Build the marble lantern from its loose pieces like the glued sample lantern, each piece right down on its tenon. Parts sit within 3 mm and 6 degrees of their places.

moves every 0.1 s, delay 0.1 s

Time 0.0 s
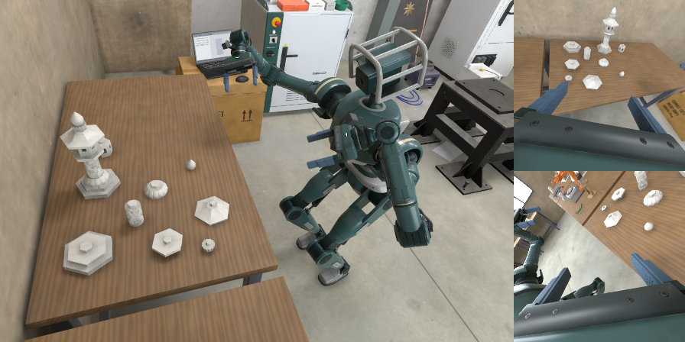C543 R500665539510555417411542518110e535689618 L552651434414549510512501599110e629682391

hold
R500498500 L500499500
R500495500e500495500 L500495500e500495500
R500490500e500489501 L500489500e500488499
R500484500e500485500 L500484500e499485500
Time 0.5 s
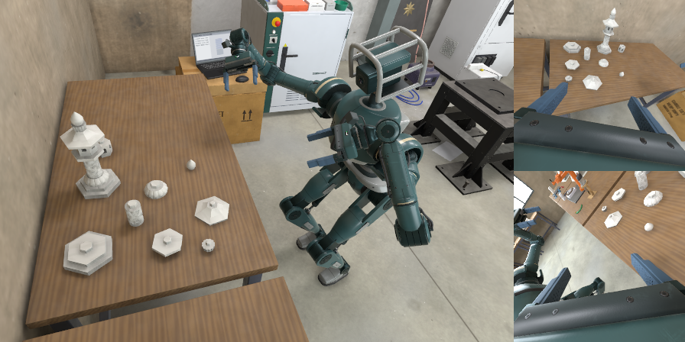C543 R500663539510555417411542518110e535688618 L552650434414549510512501599110e628681391

R500480500e499482498 L500480500e498482500
R500476500e499479498 L500477500e498478500
R500476500e499477499 L500476500e499477500
R500480500e500480500 L500479500e500480500
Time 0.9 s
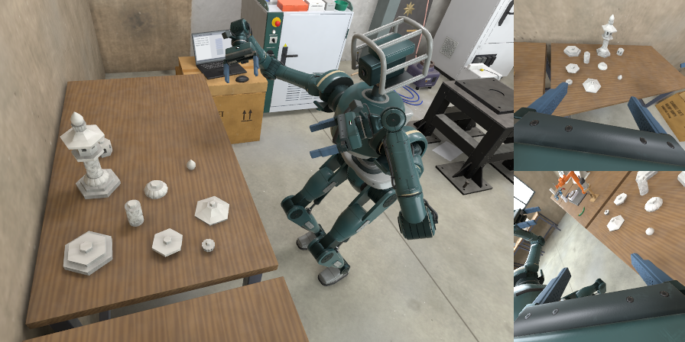C543 R500653539509555417411542518110e535680617 L552640434414549510512501599110e628673391

R500482500e500482500 L500482500e500482500
R500482500e500482500 L500483500e501482500
R500483500e500483500 L500483500e500483500
R500483500e500483500 L500482500e499483500
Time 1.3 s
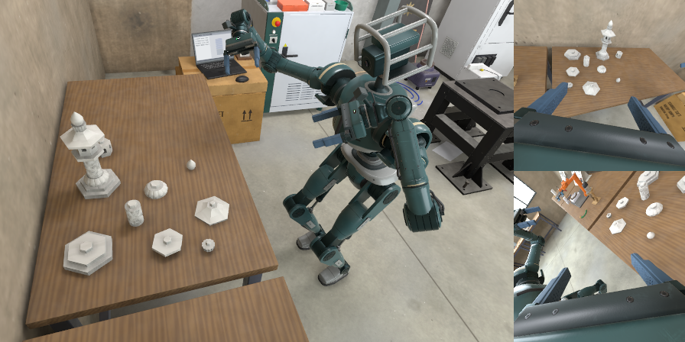C543 R500645539510555417411542518110e534671617 L552632434414549510512501599110e628664391

R500483500e500482500 L500482500e500482500
R500481500e500481500 L500481500e501480500
R500482500e501482501 L500483500e501482500
R500480500e500480500 L500480500e500480500
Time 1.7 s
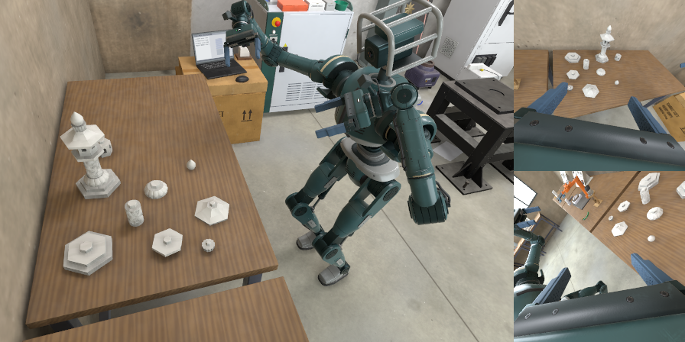C543 R500637539510555417411542518110e534663617 L552623434414549510512501599110e628656391

R500479500e500478500 L500478500e500478500
R500477500e500477500 L500477500e500477500
R500479500e500478501 L500479500e500479499
R500480500e500480500 L500481500e500481500
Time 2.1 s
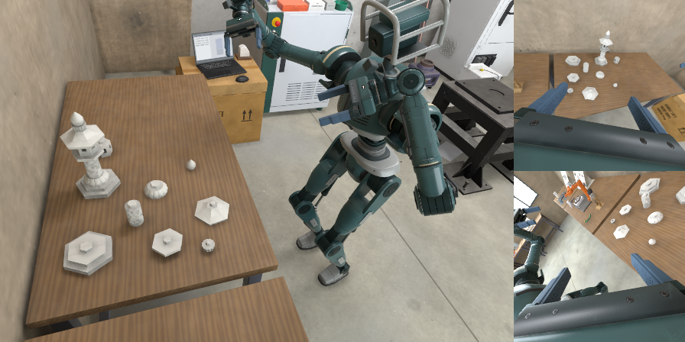C543 R500627539510555417411542518110e535653617 L552614434414549510512501599110e628646391

R500481500e500481500 L500481500e500481500
R500480500e500480500 L500480500e500479500
R500479500e500479500 L500479500e501479500
R500481500e500480501 L500481500e500480499
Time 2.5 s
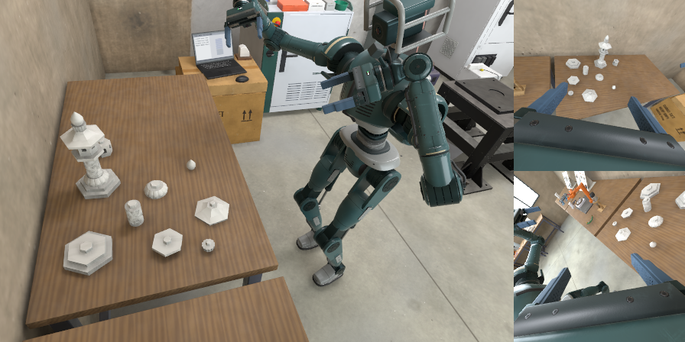C543 R500618539510555417411542518110e535644617 L552605434414549510512501599110e628637391

R500484500e501482502 L500484500e501482499
R500488500e502484503 L500487500e504485499
R500492500e502490502 L500492500e503491500
hold
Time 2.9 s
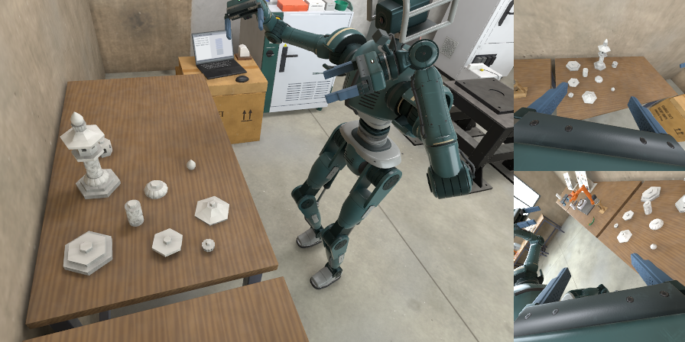C543 R500612539510555417411542518110e535636618 L552598434414549510512501599110e629629391

hold
hold
hold
hold
B501500501
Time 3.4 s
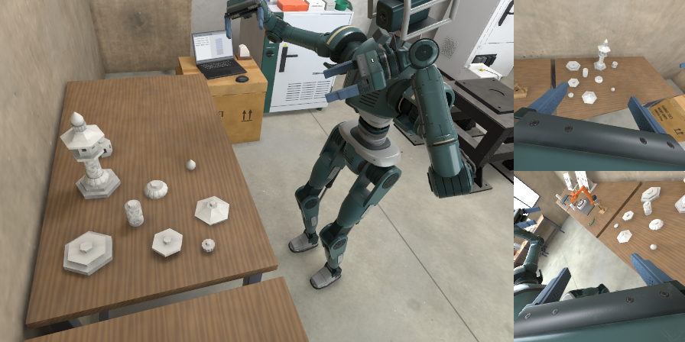C543 R500611539510555417411542518110e535635618 L552598434414549510512501599110e629629391

B506498508
B513495519
B522492532
B530490543
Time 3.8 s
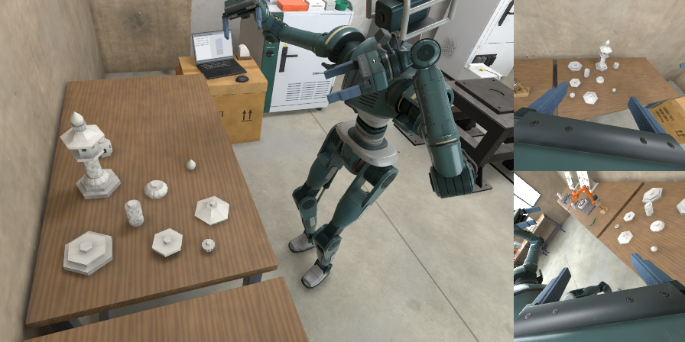C543 R497611536512555417411542515110e530635615 L552598432413549508509501600110e630629390

B537487553
B543486560
B547485567
B550484571
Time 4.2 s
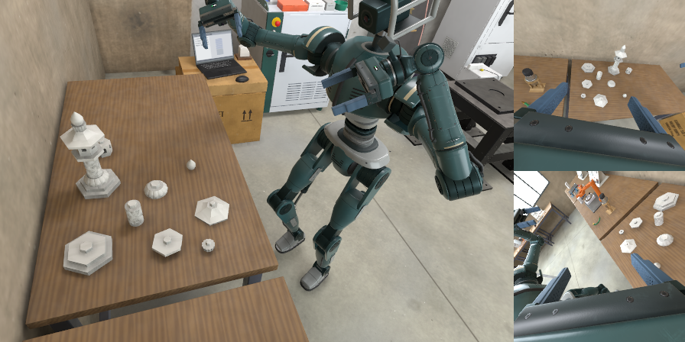C543 R480611512525555420409542501110e500635595 L551598418413549494493501600110e634629389

B552484574
B553484575
B551484573
B549485569
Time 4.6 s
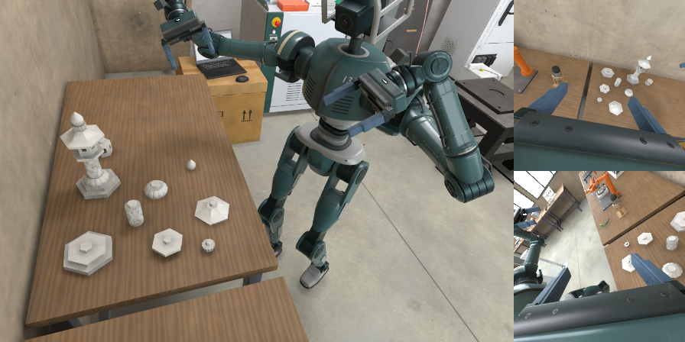C543 R463611473542555428412542480110e464635559 L553598398417549474471501596110e641629389

B545486564
B540487558
B534489549
B527491538
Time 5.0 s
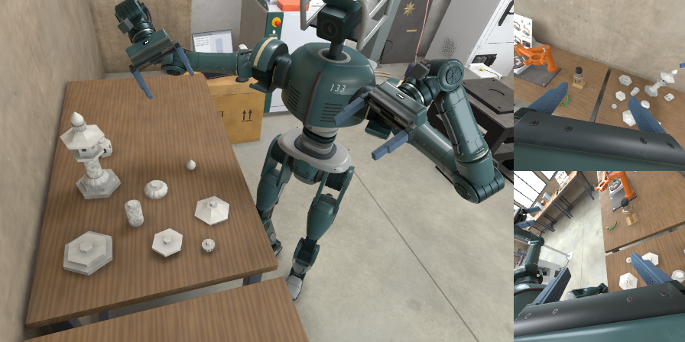C543 R455611436556555438417543463110e439635521 L559598381424549458452501588110e647629390

B518493527
B510496516
hold
hold
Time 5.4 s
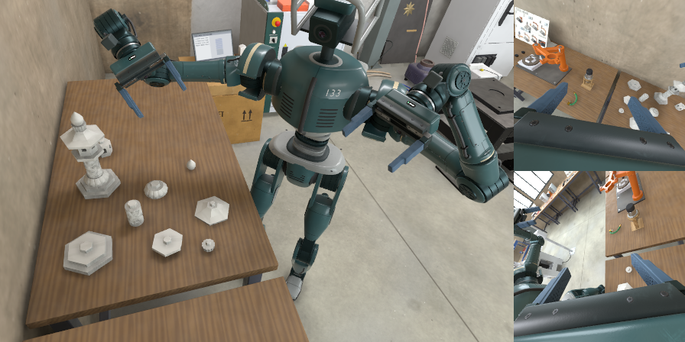C543 R455611420561555443421543456110e431635503 L562598374428549451445501583110e649629391

hold
hold
hold
hold
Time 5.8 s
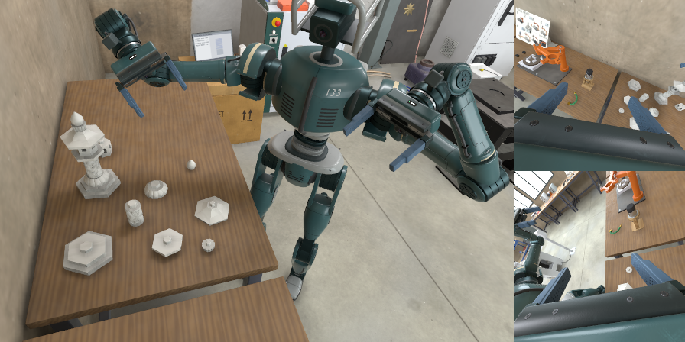C543 R455611420561555443421542456110e431635503 L563598374428549451445501583110e649629391

hold
R498509503501503501460
R494520507503507503460
R491529511504511505460
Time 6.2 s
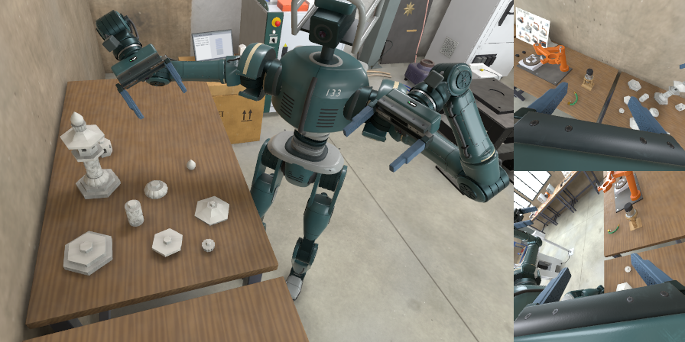C543 R454614421559556442419542459105e431635505 L563598374428549451444501583110e649629391

R490534512505514506460
R490535512506515507465
R490533512507516508500
R490531512507516507500
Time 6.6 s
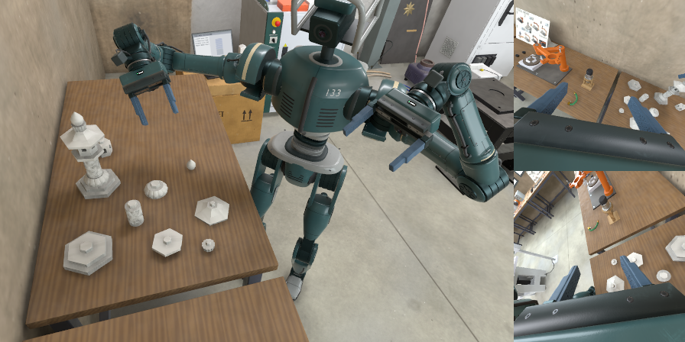C543 R450629426539566436409536481069e432634522 L563598374428549451445501583110e649629391

R490530511506516507500
R490530511506516507500
R490529512506516507500
R490528512506516507500
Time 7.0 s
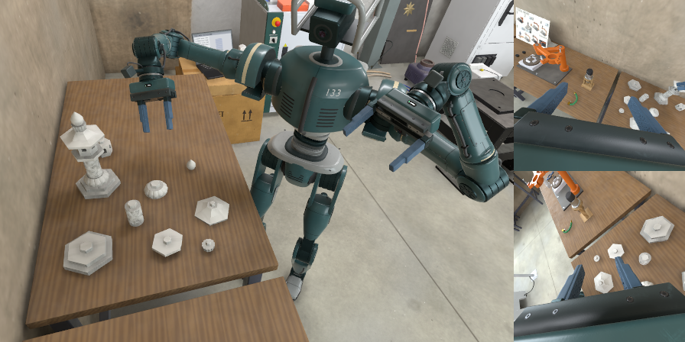C543 R446643432516576437404527508057e436626536 L563598374428549451445501583110e649629391

R490529512507516507500
R489530513507516507500
R489531513506516508500
R489533515506516508500
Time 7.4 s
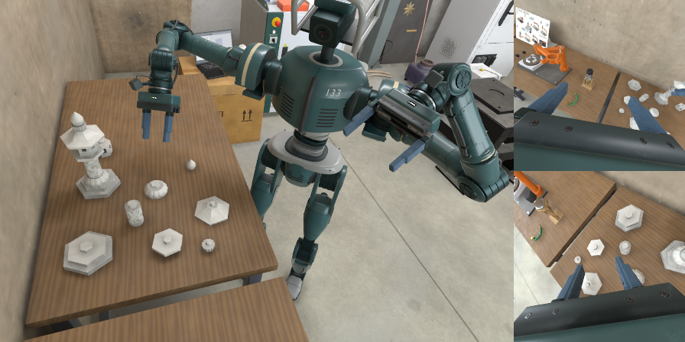C543 R441656438492583444407514534057e439620542 L563598374428549451444501583110e649629391

R489537516506515507500
R488542518505513505500
R488546520504509504500
R489548520502505502500
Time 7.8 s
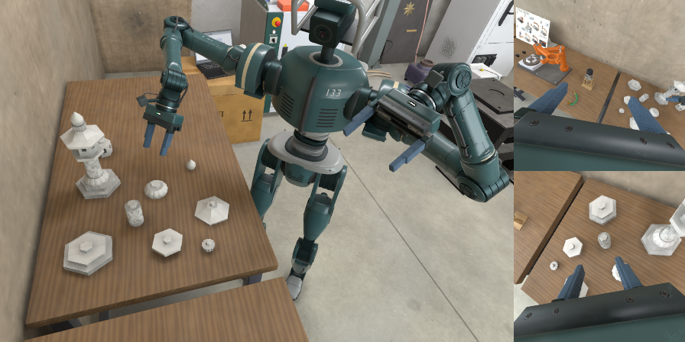C543 R437673445474585455416502554057e441617544 L563598374428549451444501583110e649629391

R490549520
R489549520
R490548519
R491543517
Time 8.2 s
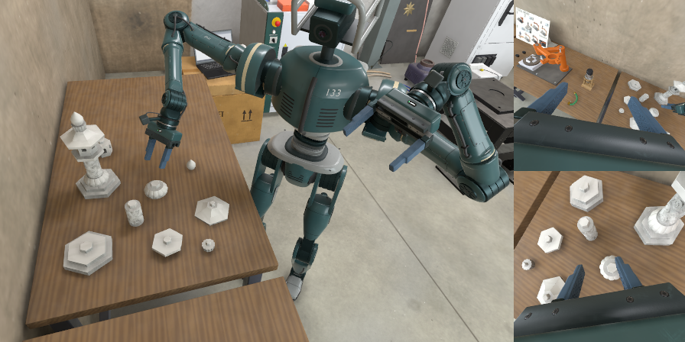C543 R432695455472585456417501556057e442614545 L563598374428549451445501583110e649629391

R494537513
R496526508
R498515503
R499508501
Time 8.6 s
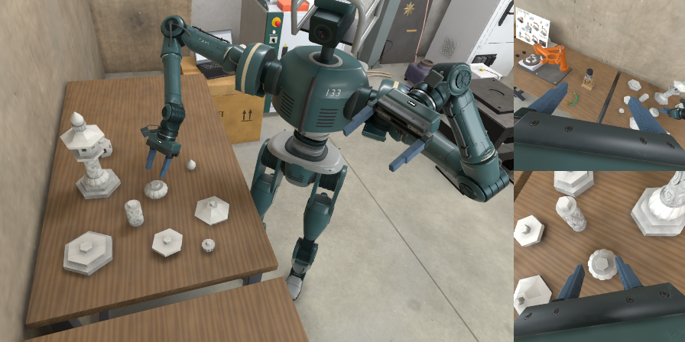C543 R430709460472585456417501556057e440617544 L563598374428549451445501583110e649629391

R500505501
hold
R500501500
hold
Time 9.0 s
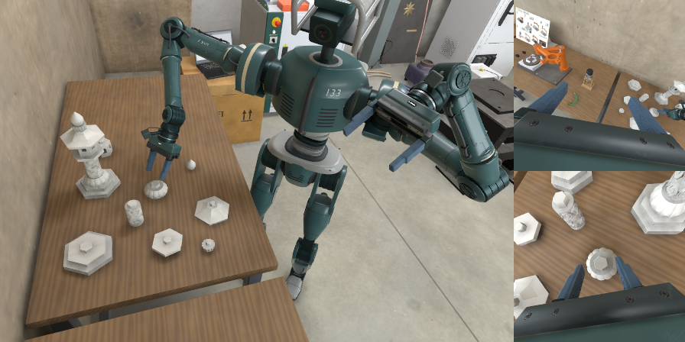C543 R430711460471585456417501556057e440619543 L563598374428549451444501583110e649629391

hold
hold
R499506498
R498514497501500501500
R498519496
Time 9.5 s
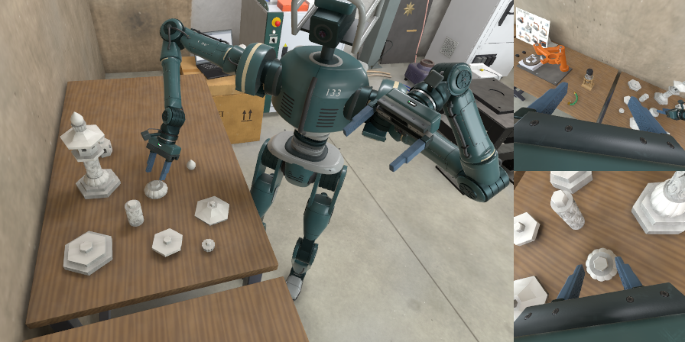C543 R430713459471585457417500556057e439620542 L563598374428549451444501583110e649629391

R498520496501501500500
R499517497500501500500
R499512498
R500506499
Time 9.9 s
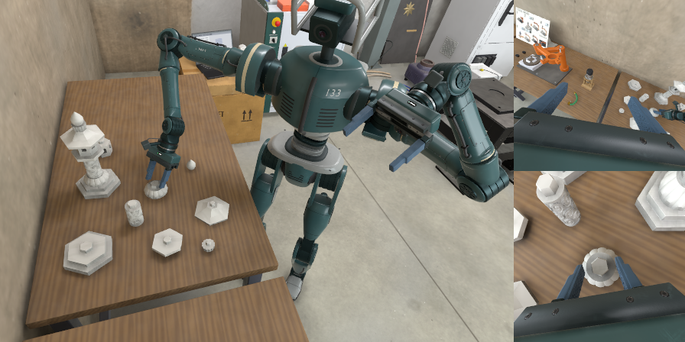C543 R429721458470586458417499557057e437627539 L563598374428549451444501583110e649629391

R500502500
hold
R500500500500500500460
R500500500500500500460
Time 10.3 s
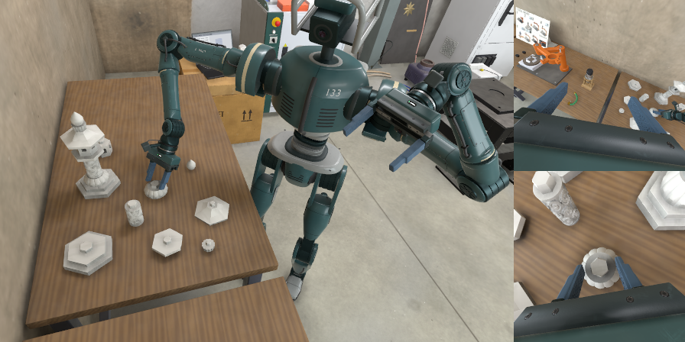C543 R429722458470586458418499557056e437628538 L563598374428549451444501583110e649629391

R500500500500500500460
R500500500500500500460
R500500500500500500467
hold
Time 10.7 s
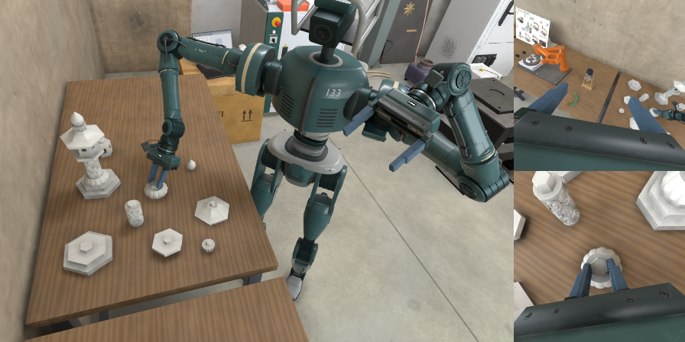C543 R429723458470586458418499557030e437628538 L563598374428549451444501583110e649629391

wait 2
R500490499
R499480497
R495469489500501500500
R491461482
